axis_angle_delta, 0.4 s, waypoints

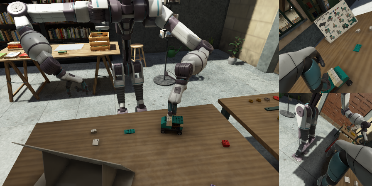R 276 -412 145, 1 0 -100, -2 100 0, 59, tips 21 4 153, 21 112 154, 9 55 92. L 639 115 136, 0 0 -100, -80 60 0, 15, tips 24 -34 133, 25 -83 136, 8 -54 93. Base. Camera 1313 -267 723, -83 23 -52, 27 96 -1

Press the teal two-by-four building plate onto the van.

right position: 0.0 0.0 -0.1; rotation: 0.36 0.93 -0.04 0.1; gripper: 5.9; index: 0.0 0.0 0.0; middle: 0.0 0.0 0.0
left position: -2.6 -11.9 -0.3; rotation: 0.00 0.00 -1.00 29.4; gripper: 3.7; thumb: -0.3 1.5 1.1; index: -0.3 -1.5 1.0; middle: 0.0 0.0 0.0
base: 0.0 0.0 0.0
